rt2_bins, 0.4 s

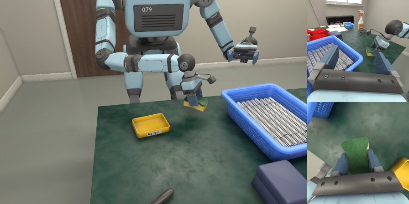R 662 73 86, 24 28 -93, 77 -63 1, 49. L 582 296 234, 77 -63 -7, -64 -76 -13, 94. Camera 1394 -244 604, -81 14 -57, 16 99 1

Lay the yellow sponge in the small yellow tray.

0 143 72 128 128 129 184 127 128 128 128 128 128 128 0
